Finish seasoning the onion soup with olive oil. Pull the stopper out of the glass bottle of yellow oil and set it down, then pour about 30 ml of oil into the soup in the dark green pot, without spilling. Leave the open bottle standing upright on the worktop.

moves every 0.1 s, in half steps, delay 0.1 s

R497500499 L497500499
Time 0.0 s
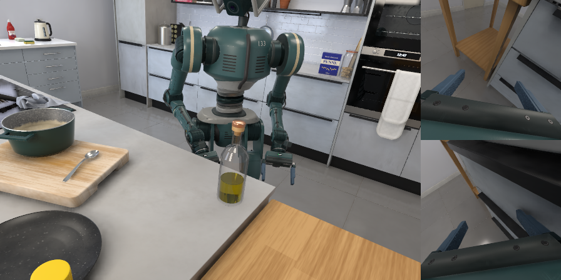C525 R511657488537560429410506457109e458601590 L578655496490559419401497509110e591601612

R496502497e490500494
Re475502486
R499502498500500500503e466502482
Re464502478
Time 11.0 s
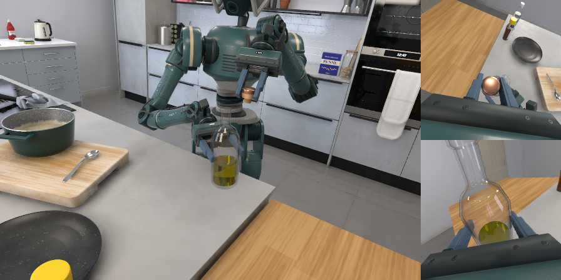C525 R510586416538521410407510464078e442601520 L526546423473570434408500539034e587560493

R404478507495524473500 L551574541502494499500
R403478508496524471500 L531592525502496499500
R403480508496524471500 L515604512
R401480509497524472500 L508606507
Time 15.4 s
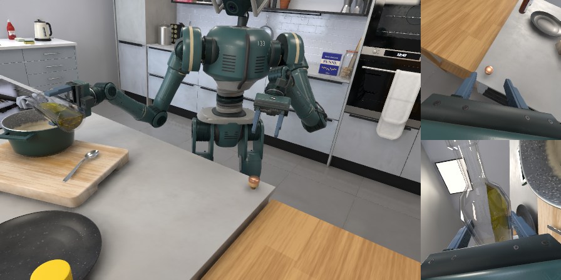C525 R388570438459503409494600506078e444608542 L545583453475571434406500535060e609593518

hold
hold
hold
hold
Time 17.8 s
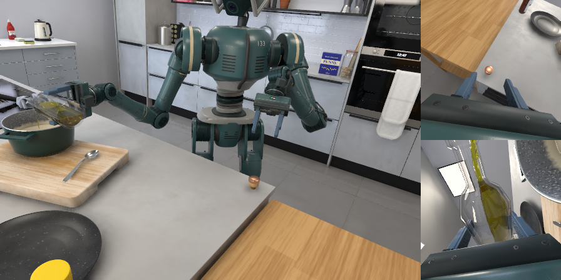C525 R388570438459500409501600499078e446609541 L545583453475571434406500535060e609593518

hold
hold
hold
hold
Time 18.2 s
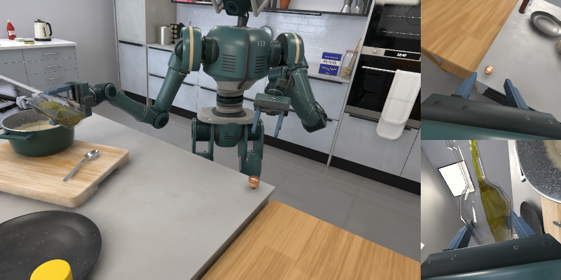C525 R388570438459500409501600499078e446609541 L545583453475571434406500535060e609593518

hold
hold
hold
hold
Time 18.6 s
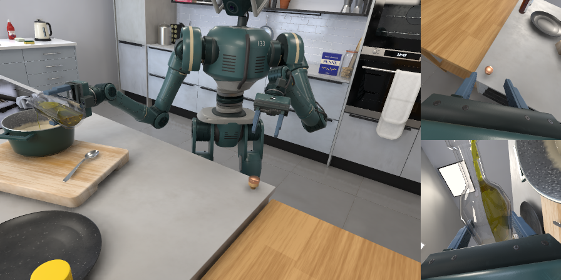C525 R388570438459500409501600500078e446609541 L545583453475571434406500535060e609593518

hold
hold
hold
hold
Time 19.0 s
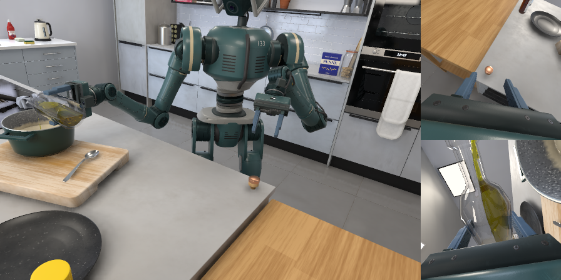C525 R388570438459500409501600500078e446609541 L545583453475571434406500535060e609593518

hold
hold
hold
hold
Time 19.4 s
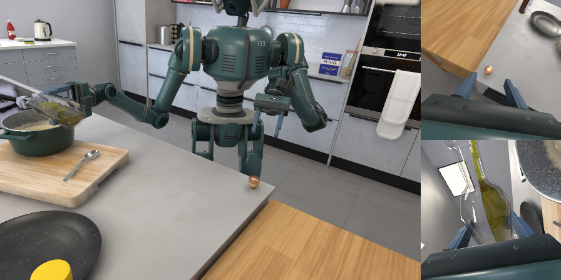C525 R388570438459500409501600499078e446609541 L545583453475571434406500535060e609593518

hold
hold
hold
hold
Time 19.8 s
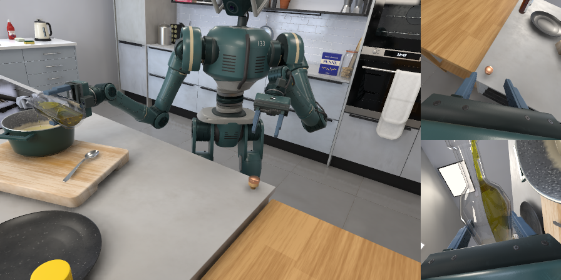C525 R388570438459500409501600499078e446609541 L545583453475571434406500535060e609593518

hold
hold
hold
hold
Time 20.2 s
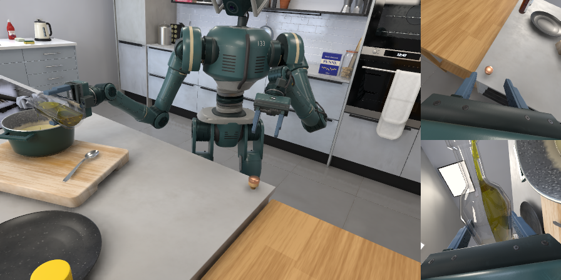C525 R388570438459500409501600499078e446609541 L545583453475571434406500535060e609593518

hold
hold
hold
hold
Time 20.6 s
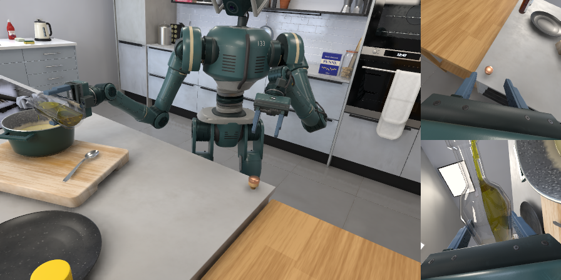C525 R388570438459500409501600499078e446609541 L545583453475571434406500535060e609593518

hold
R502494499496500497500
R502492499495500496500
R501494502
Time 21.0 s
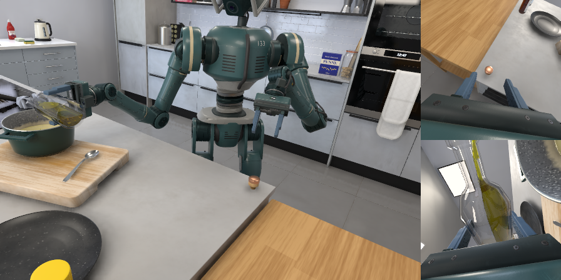C525 R388569438459499409502600498078e447609541 L545583453475571434406500535060e609593518

hold
hold
hold
hold
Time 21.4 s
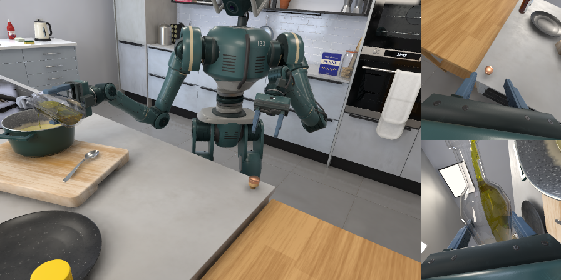C525 R388569438459499409503600498078e447609541 L545583453475571434406500535060e609593518

hold
hold
hold
hold
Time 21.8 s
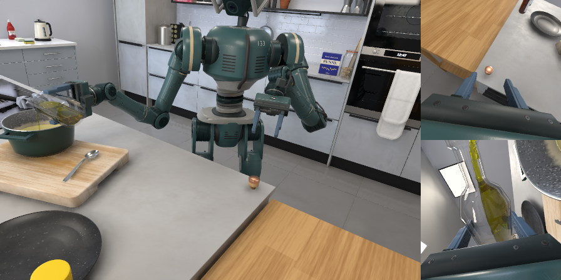C525 R388569438459499409503600498078e447609541 L545583453475571434406500535060e609593518

hold
hold
hold
hold
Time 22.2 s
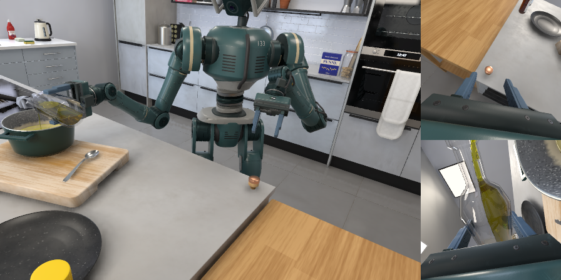C525 R388569438459499409503600498078e447609541 L545583453475571434406500535060e609593518

hold
hold
hold
hold
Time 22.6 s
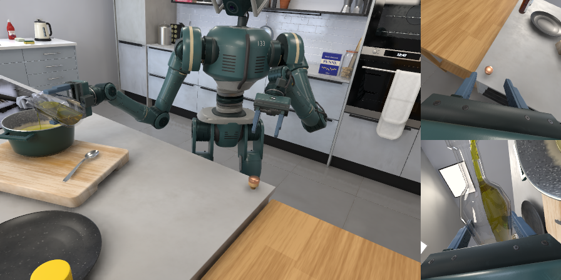C525 R388569438459499409503600498078e447609541 L545583453475571434406500535060e609593518

hold
hold
R500500500508500511500
R499502503518500522500
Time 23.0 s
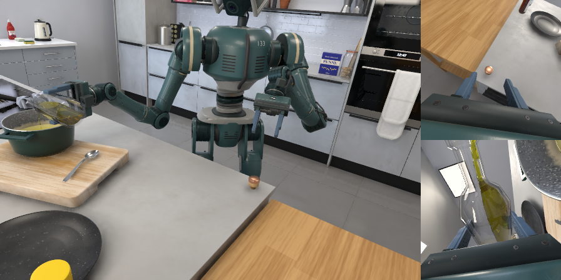C525 R388569438459500409502600499078e446609541 L545583453475571434406500535060e609593518

R503502501523500526500
R507498496522500529500
R516494487522500529500
R525488483521500527500
